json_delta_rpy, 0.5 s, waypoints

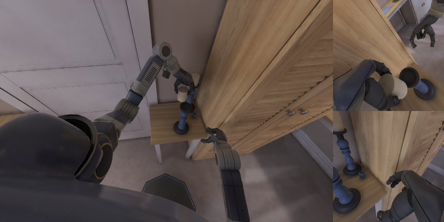R 428 -84 911, 25 44 -87, 87 -50 0, 69, tips 15 5 124, 24 89 125, 6 89 125, -10 40 66, -22 39 59. L 556 120 1060, 0 0 -100, -29 96 0, 47, tips 15 -14 124, 24 -76 125, 6 -76 125, -10 -42 56, -22 -42 51. Base. Camera 102 29 1495, 55 23 -80, 39 -92 0

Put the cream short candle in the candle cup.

{"right": {"position": {"x": -0.4, "y": -0.6, "z": 0.3}, "grip": 0.72, "thumb": {"thumb_x": 0.5, "thumb_y": 0.4, "thumb_z": 0.0}, "index": {"index_x": 0.0, "index_y": 0.2, "index_z": 0.0}, "middle": {"middle_x": 0.0, "middle_y": -0.1, "middle_z": 0.0}, "ring": {"ring_x": 0.0, "ring_y": 0.0, "ring_z": 0.1}, "little": {"little_x": 0.0, "little_y": 0.0, "little_z": 0.1}}, "left": {"position": {"x": -33.7, "y": -36.0, "z": -9.3}, "rotation": {"roll": -0.1, "pitch": 0.3, "yaw": -0.1}, "grip": 0.33, "thumb": {"thumb_x": 1.0, "thumb_y": -18.1, "thumb_z": -2.9}, "index": {"index_x": -1.2, "index_y": 10.4, "index_z": -1.7}, "middle": {"middle_x": 0.0, "middle_y": 8.2, "middle_z": -2.0}, "ring": {"ring_x": -0.2, "ring_y": -0.3, "ring_z": -0.2}, "little": {"little_x": 0.5, "little_y": 0.0, "little_z": -0.1}}, "base": {"forward": 0.0, "left": -0.2, "turn_left": 0.0}}
